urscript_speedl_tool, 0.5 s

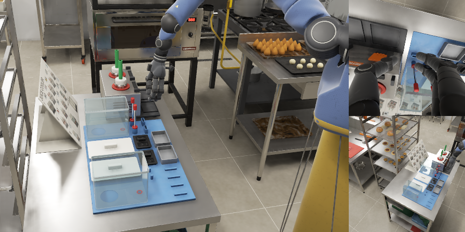R -61 853 1626, -19 98 -6, 39 2 -92, 44, tips 0 -34 176, 15 32 178, -15 32 178. Base. Camera 1000, 3 51 86, 100 -6 0

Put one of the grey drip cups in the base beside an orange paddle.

speedl(in_tool([-0.013, 0.217, 0.074, 0.00, 0.28, 0.22]), a=5)
rq_move(214)
set_thumb([0.000, 0.009, 0.000])
set_index([0.000, -0.014, 0.000])
set_middle([0.000, -0.008, 0.000])
set_base([0.000, 0.000, 0.000])
